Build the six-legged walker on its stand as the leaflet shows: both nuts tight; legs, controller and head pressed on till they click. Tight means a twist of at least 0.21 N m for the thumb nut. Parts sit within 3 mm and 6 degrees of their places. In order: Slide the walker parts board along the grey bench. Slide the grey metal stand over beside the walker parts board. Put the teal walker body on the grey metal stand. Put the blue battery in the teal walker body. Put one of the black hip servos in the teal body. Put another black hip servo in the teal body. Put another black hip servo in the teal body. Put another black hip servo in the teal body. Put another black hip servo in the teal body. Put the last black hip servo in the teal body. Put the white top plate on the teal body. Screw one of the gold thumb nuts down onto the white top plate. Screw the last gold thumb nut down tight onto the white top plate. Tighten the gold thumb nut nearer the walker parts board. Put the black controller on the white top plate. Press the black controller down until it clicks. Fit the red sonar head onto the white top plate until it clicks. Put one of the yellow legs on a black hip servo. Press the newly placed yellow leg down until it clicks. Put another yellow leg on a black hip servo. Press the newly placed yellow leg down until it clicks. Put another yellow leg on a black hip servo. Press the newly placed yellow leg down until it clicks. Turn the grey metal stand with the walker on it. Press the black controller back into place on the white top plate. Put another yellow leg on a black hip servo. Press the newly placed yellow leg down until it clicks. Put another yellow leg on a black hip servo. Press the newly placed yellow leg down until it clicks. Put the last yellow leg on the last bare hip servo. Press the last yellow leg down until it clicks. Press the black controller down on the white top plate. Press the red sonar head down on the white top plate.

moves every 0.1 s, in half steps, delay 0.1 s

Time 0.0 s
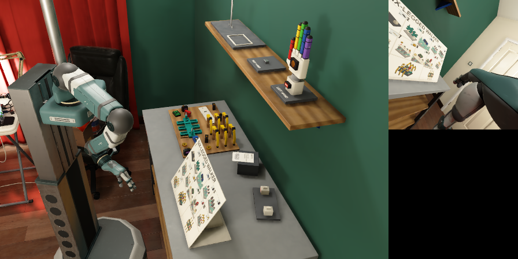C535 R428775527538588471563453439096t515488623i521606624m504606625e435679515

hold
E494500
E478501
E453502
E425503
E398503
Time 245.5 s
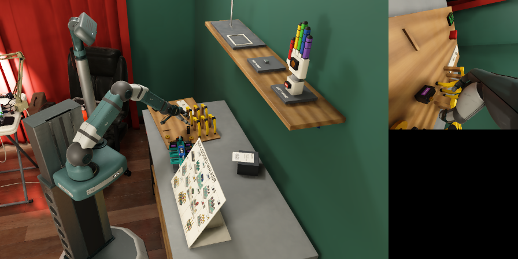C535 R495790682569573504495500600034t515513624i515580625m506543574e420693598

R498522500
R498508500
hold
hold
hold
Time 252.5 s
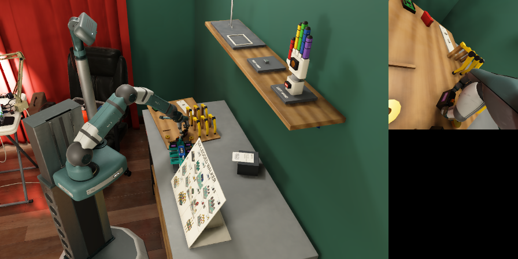C535 R490804673512599493553500585023t515520624i515572626m506544570e424697598

R505500497513528517500
R503500496513530515500
R503500496513528515500
R503500496516528513500
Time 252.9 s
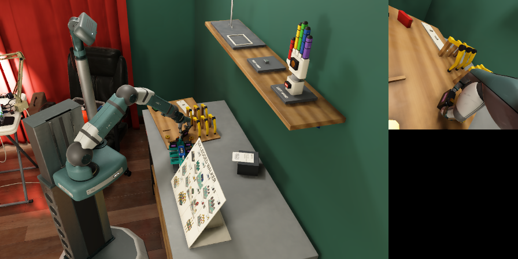C535 R490804673499600501570500571023t515520624i515572626m506544570e425698598

R503500496516528513500
R501500494516528513500
R501502494516528511500
R501500496517524509500
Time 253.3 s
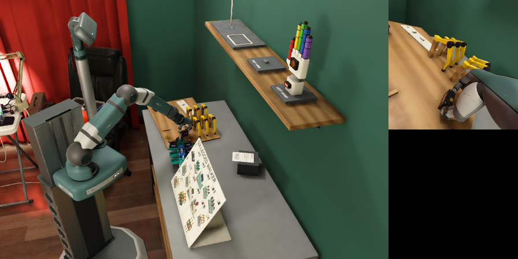C535 R490804672491599514583500555023t515520624i515572626m506544571e426697597

R501500496515520507500
R501500496511516506500
R500500498507510505500
R500500500504506503500
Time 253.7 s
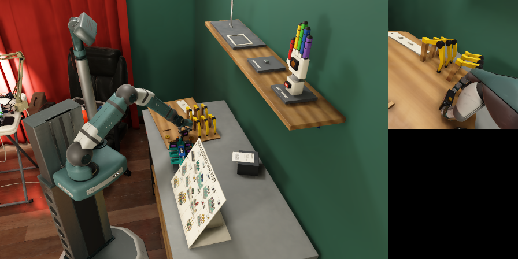C535 R490804672488596525590500543023t515520624i515572626m506544571e426696596

hold
hold
Rt500504499i500496499m500500501
R500498500t500510498i501490498m500500499
R500490500t501517496i502484496m500500497
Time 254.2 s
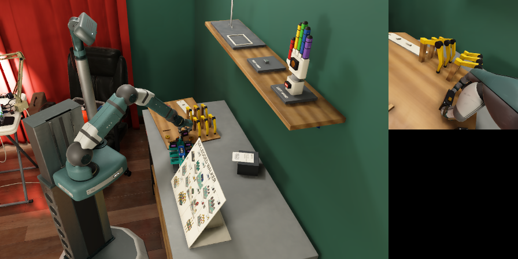C535 R490804672488596526591500542023t515520624i515572626m506544571e426696596

R500478500t502520496i503480495
R500462498m500500497
R500446498m500500497
R500428500t501520495m500500497
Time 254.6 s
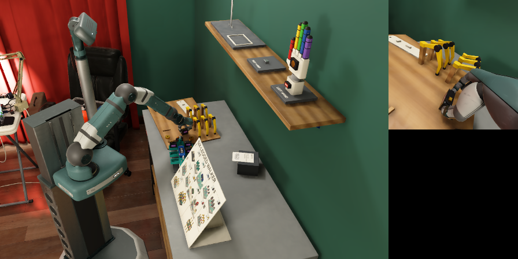C535 R490800672488596526591500542021t515522624i516571625m506544568e425694595

R498416498m500500497
R496408489
R495410473500502500500
R491436441498504500500m500501499
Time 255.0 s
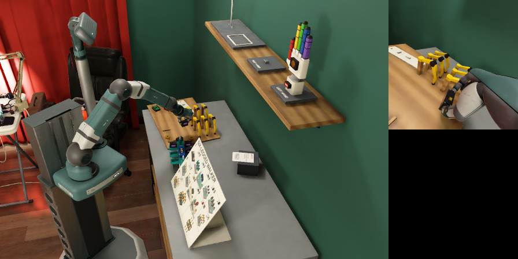C535 R490782671488596526591500541021t515522624i516571625m507544564e420685590

R486466412498506500500
R483486397498508500500
R482496393496508499500
R483500389496510499500
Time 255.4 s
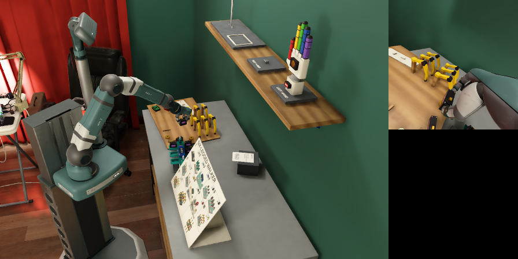C535 R488773655490596526593500537021t515522624i516571625m506545563e413674578

R483502389496512499500
R483500389496512499500
R485500389496512499500
R485500389496514499500
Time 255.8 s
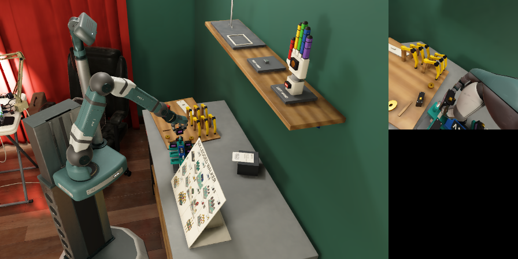C535 R484773632493597525596499529021t515522624i516571625m506545563e406666567

R485502389496516501500
R485510389496516501500t503519495
R487522400496516499500
R492546433
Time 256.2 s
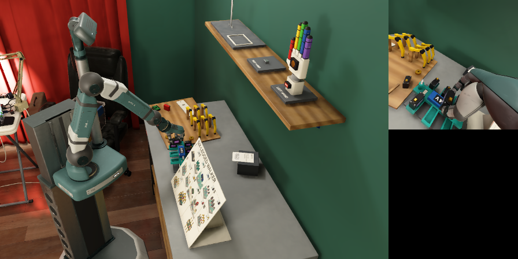C535 R480774609496597524598499519021t515522624i516571625m506545563e399662558

R500564469498504500500
R502562488
R501546494
R501522496
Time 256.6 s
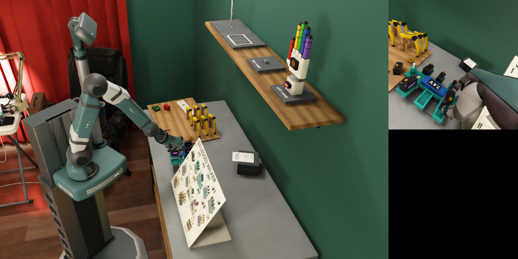C535 R479785600497597523599499514021t516522624i516571625m506545563e404664558

hold
R500500498
hold
hold
hold
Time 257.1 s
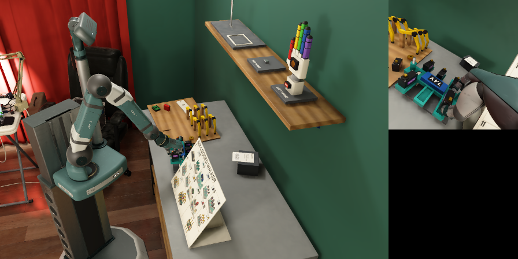C535 R479788600498597523599499514021t516522624i516571625m506545563e407665559

R496506497508504491500
R493512495513508484500
R493516497510506488500
R496514499
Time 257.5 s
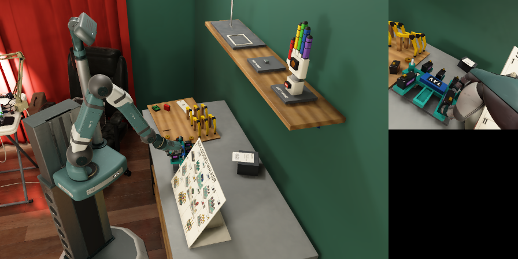C535 R478789599505596528599492510021t516522624i516571625m506545563e408666560

R500512500
R500506498
R499502494
R498500491
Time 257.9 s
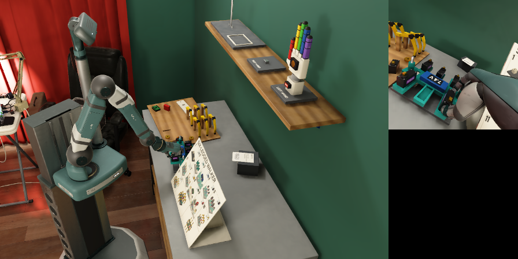C535 R478791599506596529599491510021t516522624i516571625m506545563e410667561

R497500493
R494500497
R498502502497500506500
R502504502495500513500
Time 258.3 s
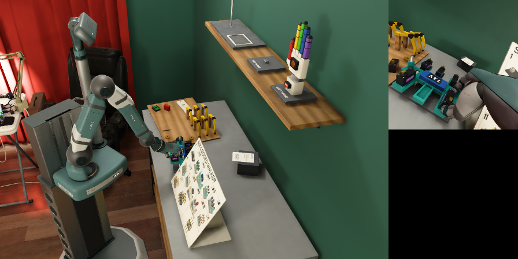C535 R478792598506596529599491510021t517523624i516572625m506545563e410666560

R504504503493500515500t500518495
R504506503494500511500
R502508502497500507500
R500508502
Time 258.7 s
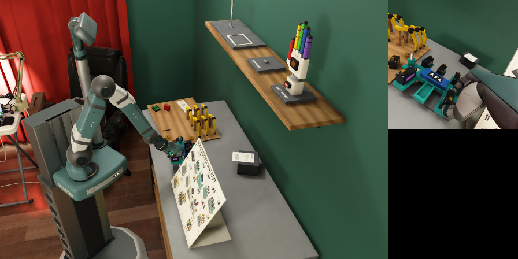C535 R479793599498597525599500510021t516522624i516571626m506545563e410667561

R500506500
hold
hold
Rt500514497i501484496
